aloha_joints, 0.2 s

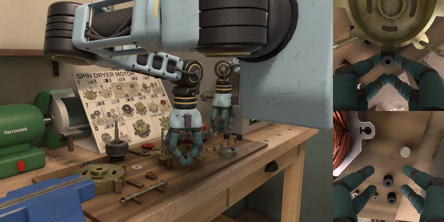R joints 90 72 -107 101 -94 74 -72, 449 -373 55, 0 -1 -100, 19 -98 1, 43, tips 19 -30 131, 19 30 131, -19 29 131, -19 -29 131. L joints 88 18 -105 114 -98 76 -34, 333 -4 59, 0 0 -100, -66 -76 0, 14, tips 19 14 130, 19 -16 130, -19 -6 131, -19 5 131. Torso joints 762. Base. Camera -135 573 318, 67 -72 -18, -74 -68 0
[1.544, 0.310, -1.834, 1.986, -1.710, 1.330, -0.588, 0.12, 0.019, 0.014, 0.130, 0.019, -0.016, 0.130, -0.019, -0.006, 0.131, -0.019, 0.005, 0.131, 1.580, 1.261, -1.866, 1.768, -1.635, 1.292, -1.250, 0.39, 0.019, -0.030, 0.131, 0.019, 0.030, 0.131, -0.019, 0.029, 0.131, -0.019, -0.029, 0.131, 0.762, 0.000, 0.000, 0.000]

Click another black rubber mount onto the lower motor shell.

[1.542, 0.308, -1.834, 1.983, -1.709, 1.330, -0.591, 0.00, 0.019, 0.005, 0.127, 0.019, -0.001, 0.125, -0.019, 0.010, 0.123, -0.019, -0.011, 0.122, 1.556, 1.250, -1.875, 1.756, -1.645, 1.262, -1.248, 0.30, 0.019, -0.025, 0.131, 0.019, 0.025, 0.131, -0.019, 0.024, 0.131, -0.019, -0.024, 0.131, 0.762, 0.000, 0.000, 0.000]
